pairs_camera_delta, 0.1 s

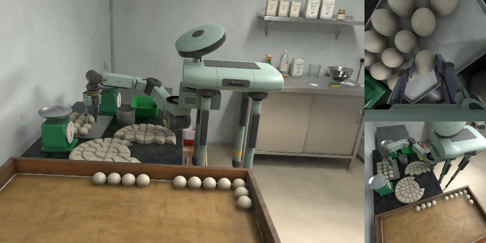R -520 -15 1780, -17 91 38, 70 -16 70, 44. Base. Camera 717, 6 -93 -36

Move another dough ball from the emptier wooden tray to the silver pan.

position x=-5 y=+17 z=+5 rotation rx=+0.0 ry=-0.1 rz=+0.2 grip=-1
